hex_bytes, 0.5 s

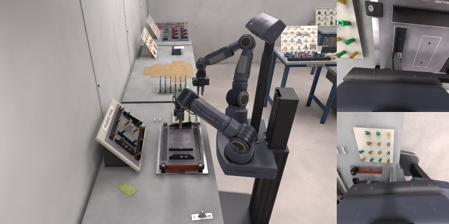R 199 894 1633, 0 100 0, 99 0 12, 17. L 53 1028 1449, 0 100 0, -2 0 -100, 2. Base. Camera 1966, -2 54 84, 100 3 0

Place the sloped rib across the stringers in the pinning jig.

800800800800800800D7C801805885800800800FFF800800800
